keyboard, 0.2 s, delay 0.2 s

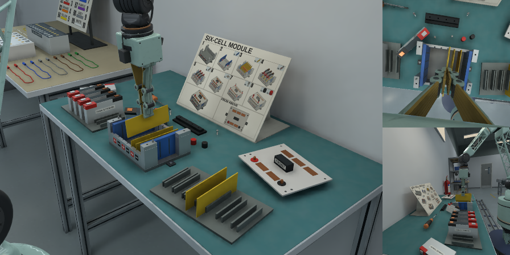R -137 526 1124, 5 100 2, 63 -2 -78, 2. Camera 668, 0 46 89, 100 0 0

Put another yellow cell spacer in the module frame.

> f1 x2
